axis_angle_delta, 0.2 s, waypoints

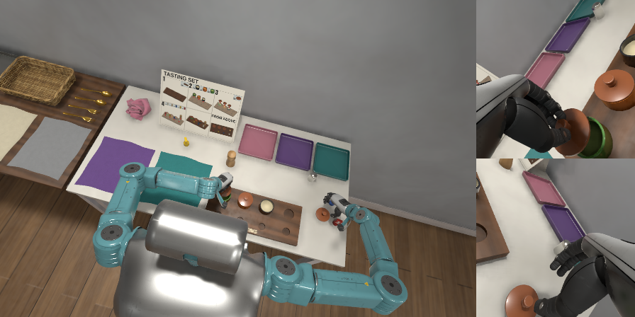R 411 -508 935, 0 1 -100, 90 43 0, 49, tips 15 15 125, 21 79 125, 4 79 125. L 404 -22 944, 0 0 -100, -91 42 0, 11, tips 15 -33 124, 22 -60 125, 4 -58 125. Base. Camera -17 -52 2051, 46 0 -89, 18 -98 10

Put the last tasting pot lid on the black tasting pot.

right position: 0.1 -0.9 -2.7; rotation: -0.90 -0.04 -0.44 0.3; gripper: 4.9; thumb: 0.0 0.0 0.0; index: 0.0 0.0 0.0; middle: 0.0 -0.1 0.0
left position: -0.5 -0.2 -1.6; rotation: 0.23 0.93 -0.30 0.1; gripper: 0.0; thumb: 0.2 -1.4 -0.4; index: -0.2 1.0 -0.3; middle: 0.0 0.5 -0.2
